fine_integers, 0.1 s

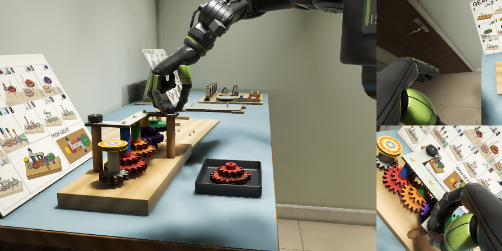R 387 -339 971, 0 1 -100, 98 -21 0, 21, tips 15 30 124, 24 66 125, 5 66 125, -10 42 56, -22 42 51. L 424 -45 1272, 0 0 -100, -100 0 0, 96, tips 15 12 123, 21 -106 124, 4 -106 125, -13 -107 122, -28 -104 102. Base. Camera 665 493 1108, -35 -91 -20, -93 36 0
38698,-33911,97122,-24416,-19676,-96,2140,1513,2971,12384,2432,6571,12509,542,6650,12472,-1042,4228,5596,-2209,4211,5091,42416,-4530,127196,-22215,22209,48,9600,1502,1198,12309,2112,-10564,12424,397,-10618,12530,-1256,-10691,12154,-2815,-10436,10223,0,0,0

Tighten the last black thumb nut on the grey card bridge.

38859,-33911,97094,-27954,-14319,11,645,1681,4384,11945,2302,5893,12335,592,5994,12243,-1063,4250,5583,-2154,4167,5117,42432,-4516,127195,-22216,22211,38,9600,1502,1196,12309,2112,-10564,12424,397,-10618,12530,-1256,-10691,12154,-2815,-10436,10223,-3,1,0
